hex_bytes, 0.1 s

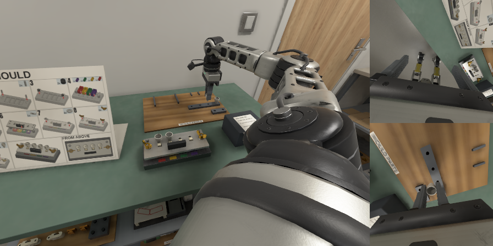R 109 328 596, 0 100 1, -12 -1 99, 23. L -341 101 117, 0 100 0, 59 0 80, 110. Base. Head -53 40. Camera 405, 0 64 77, 100 0 0

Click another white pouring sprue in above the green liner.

89372E7D4800800800E71800800800800800800000800800800800800
